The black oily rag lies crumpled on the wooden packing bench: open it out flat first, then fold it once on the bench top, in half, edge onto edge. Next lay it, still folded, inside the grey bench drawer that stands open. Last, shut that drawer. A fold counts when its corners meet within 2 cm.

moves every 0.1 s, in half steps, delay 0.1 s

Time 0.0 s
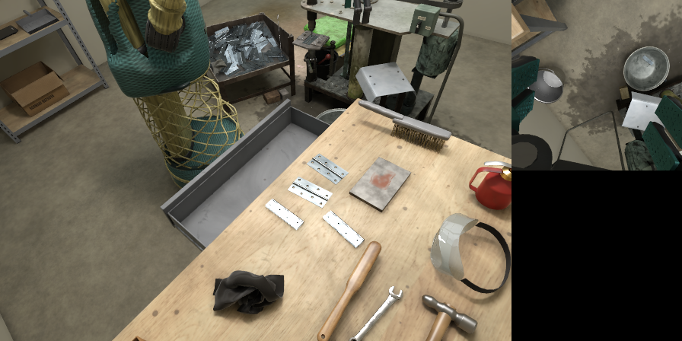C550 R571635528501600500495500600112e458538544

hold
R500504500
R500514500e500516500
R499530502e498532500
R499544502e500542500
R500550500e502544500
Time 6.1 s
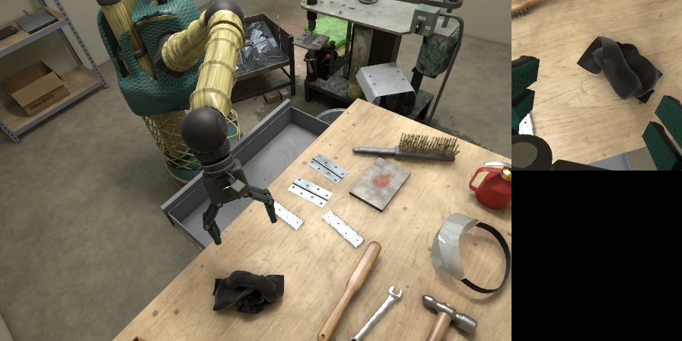C550 R475648338518590459405505469112e465603486

R478490511502500510500e484520467
R491490512
hold
R499496506
hold
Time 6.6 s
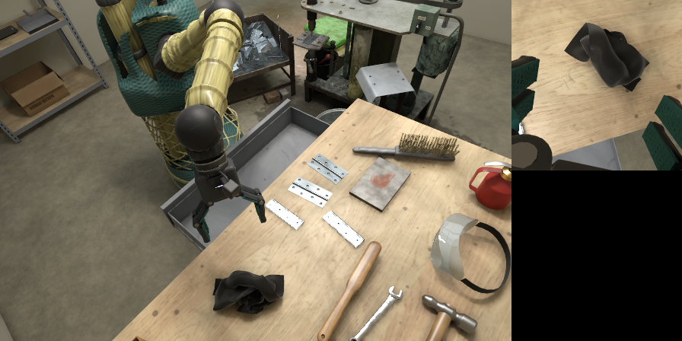C550 R472647339514591460405502469112e465601488

hold
hold
hold
R500510498
R501510498
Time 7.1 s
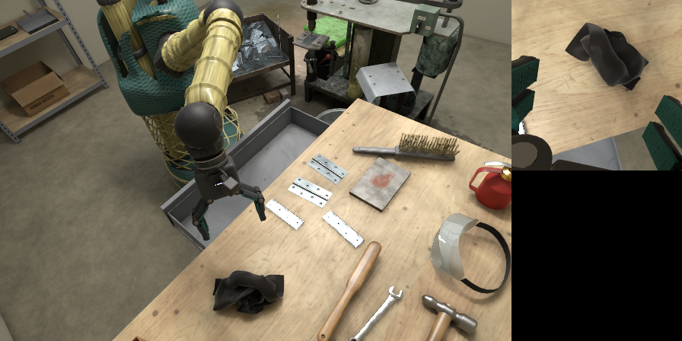C550 R472646340514591460405501469112e465602487

hold
hold
hold
R505510497498496499495
R511516493495492497486
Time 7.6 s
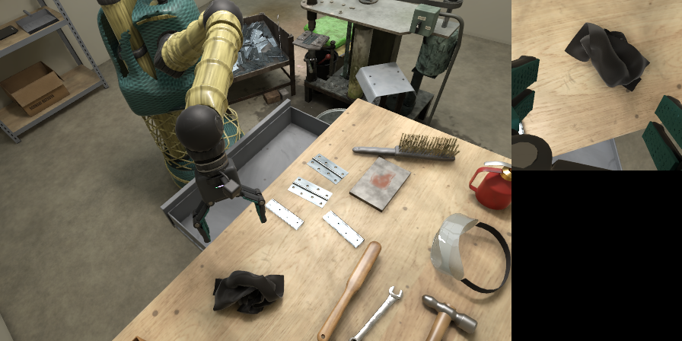C550 R473648339515590460405502468112e465604485

R518524490493488497500
R523532484491484496484
R530540481490480492500
R533546476488476493480
R539552473486472491500
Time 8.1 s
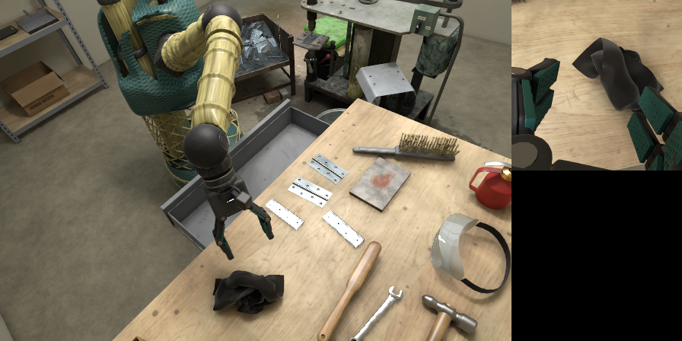C550 R480657333526586456412503453072e463605482

R543554474486472491482
R537552475486474491500
R534544478486476491489
R529536483488478493500
R526526490490482494495
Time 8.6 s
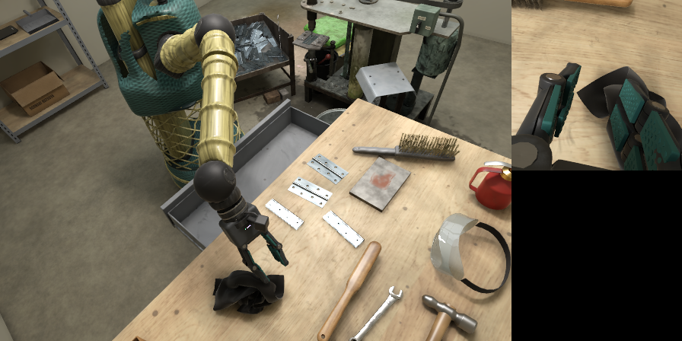C550 R490671325543578455426502433045e457608475

R519518495492486494500e469538454
R515510503493490496500e473538453
R510502506495492497500
R510498508496494499500
hold
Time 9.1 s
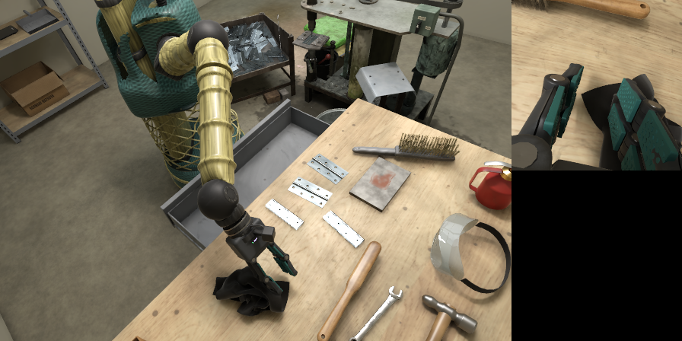C550 R494676322549575455432500427040e453606474

R503494512498500499497
R504496509500500500500
hold
hold
hold
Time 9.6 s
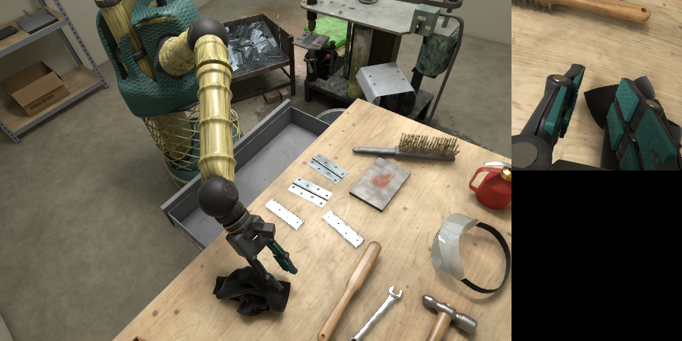C550 R494675323549574455432500427037e454605475

R502504501
hold
hold
hold
hold
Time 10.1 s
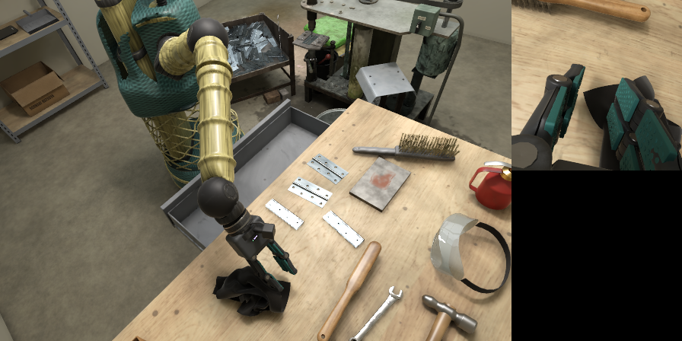C550 R494675323549575455432500427037e454606474

R505502505
R506500509
hold
hold
hold
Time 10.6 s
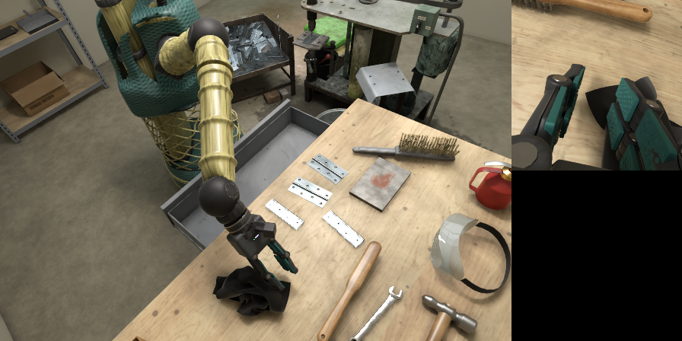C550 R494675323549575455432500427037e454606474

hold
hold
R505504503498502499500
R506506501497508495500
R508506498495512495500
R507506496495512495500
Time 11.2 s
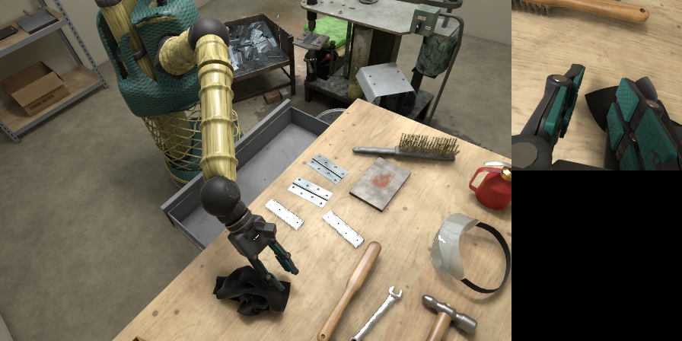C550 R495676322548572450428500430037e455606475

R510508498
R508508498
R507510496
R507512496
R507510496
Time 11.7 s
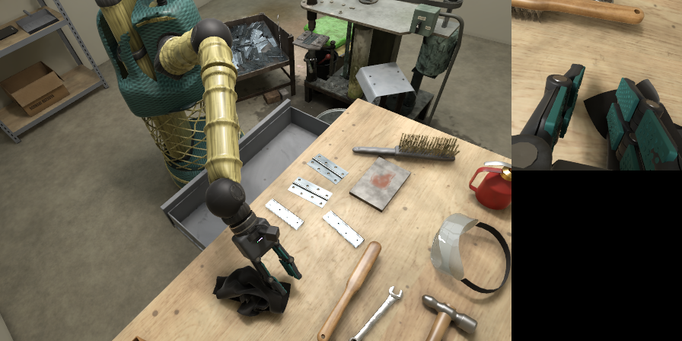C550 R497678321548571448426500432037e456608474

R508508498
R506510501
R505512503
R503512503
R501512506
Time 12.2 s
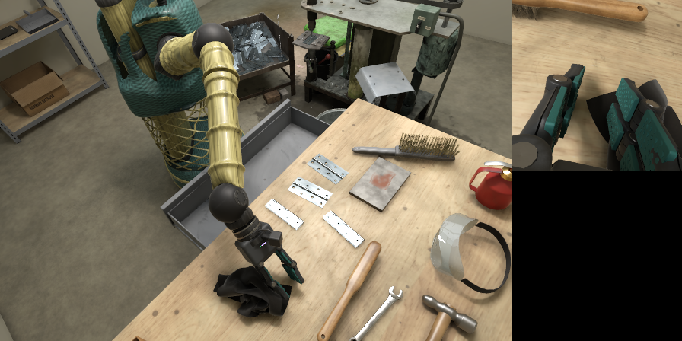C550 R498680320548571448426500432037e456610473

R496496507
hold
R500500502
hold
R502504501
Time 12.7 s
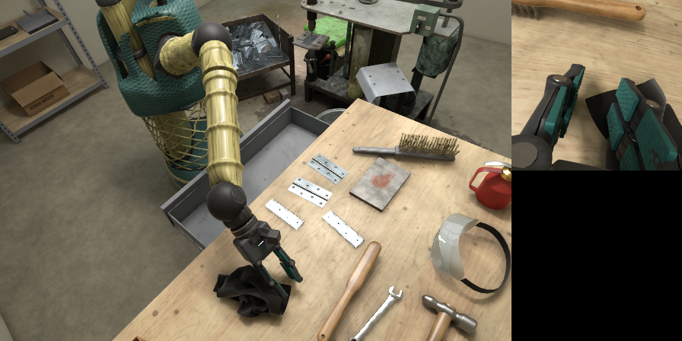C550 R497679320548571448426500432037e456610473

hold
hold
R501502506
R501504506500500500490
hold
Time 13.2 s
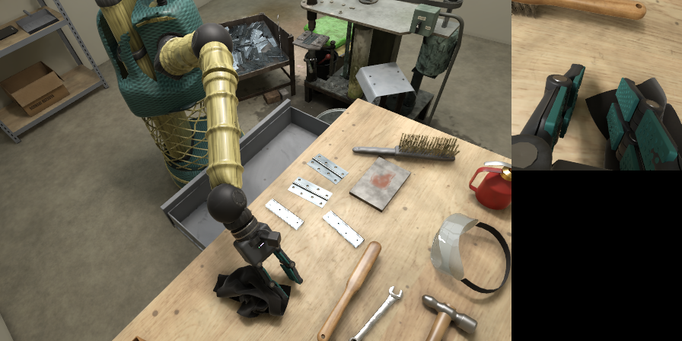C550 R497680320548571448426500432036e456610473

R499502506500500500482
R501504504
R504504501500500500492
R502504501
R499504504500500500495
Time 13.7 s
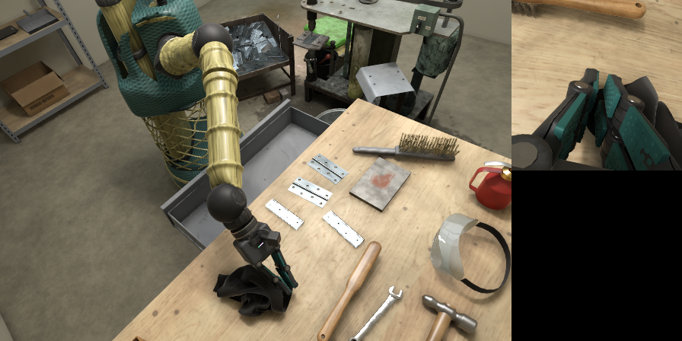C550 R497680320548571448426500433010e456610473

R499502502500500500495
R502502501
hold
hold
hold
hold
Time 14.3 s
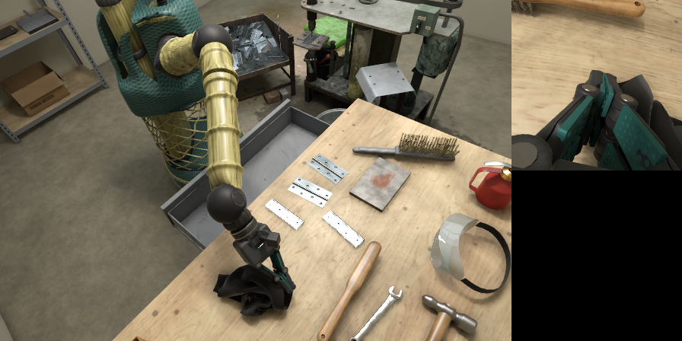C550 R496680319547571448426500433000e456610472

R503492503500500500508
R503484505500500500524
R508486508
R511490512498498499518
R513492513
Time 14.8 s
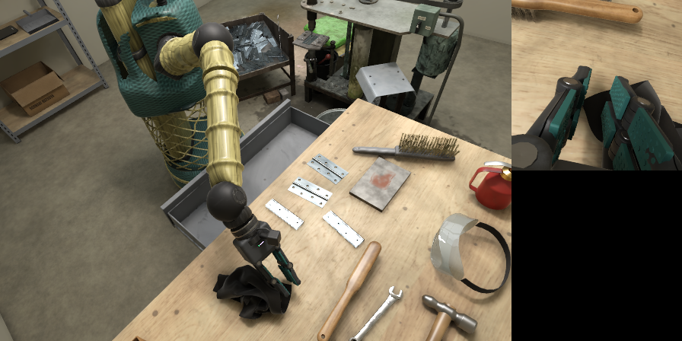C550 R497678320548571448426500433028e457610473

R511494512
R508496508
hold
hold
hold
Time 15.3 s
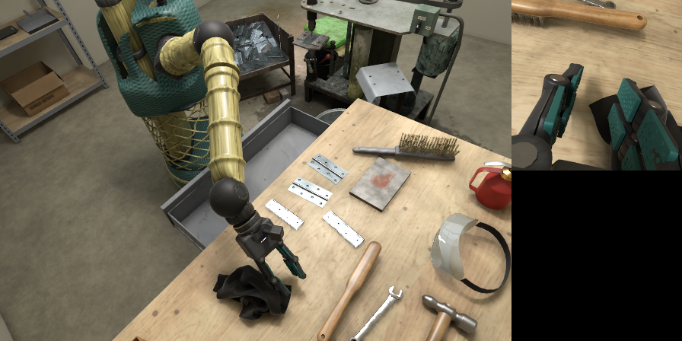C550 R499677321548570448426500432040e457608475

hold
R502504501499504502500
R501506498495510505500
R503506495493514506500
R501506496495516505500
R501508498497510505500
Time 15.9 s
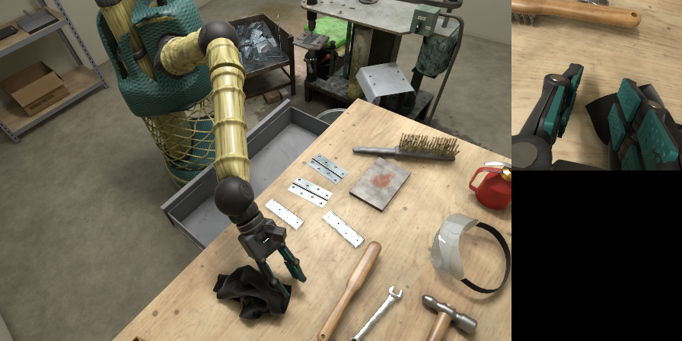C550 R499678319543570443422496437040e461610477

R502512501
R500514502
R500514502
R503514503
R497500505
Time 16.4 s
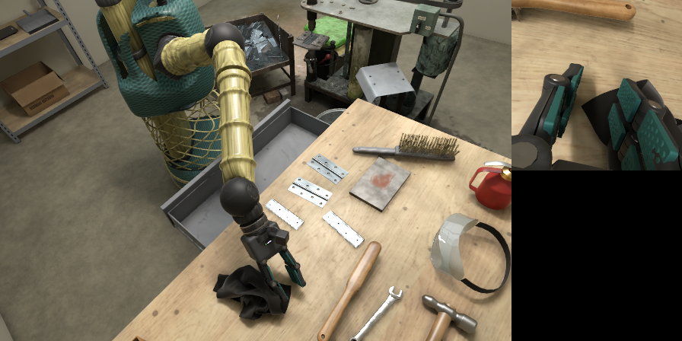C550 R498680319539570440420494441040e464613477

hold
hold
hold
hold
hold
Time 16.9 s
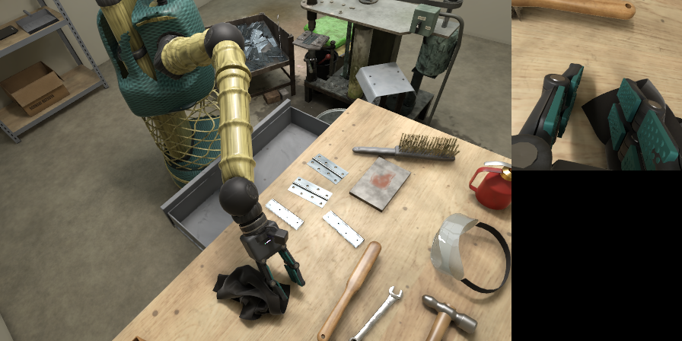C550 R498680319539570440420494441040e464614476

R501504504
R499508504500500500492
R499510504
R497510503500500500484
R498510499
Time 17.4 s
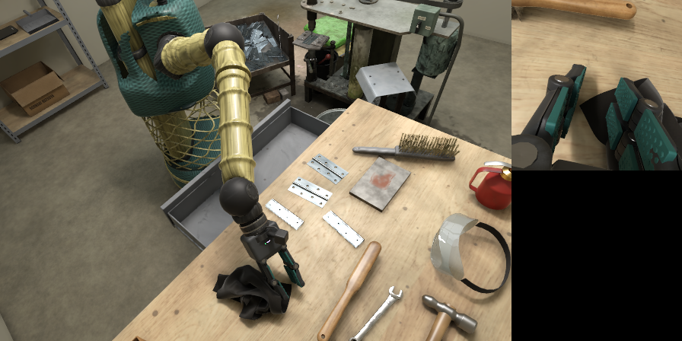C550 R498680319539570440420494441029e464614476

R499510494500500502490
R497510497500500502490
R496510499500500500494
R497510497
R497510495500500502493
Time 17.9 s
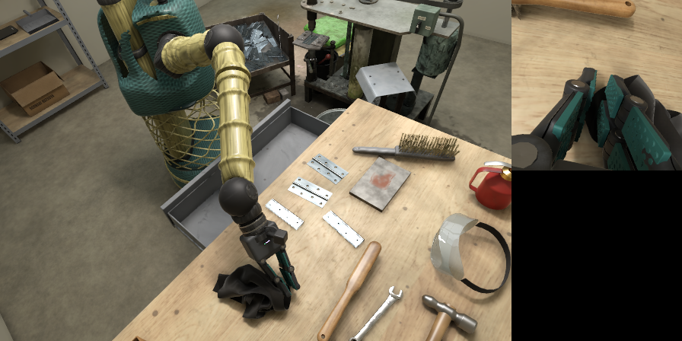C550 R497680319539570440420494441014e463616474

R499508496
R498508499500500500495
hold
hold
R504498499
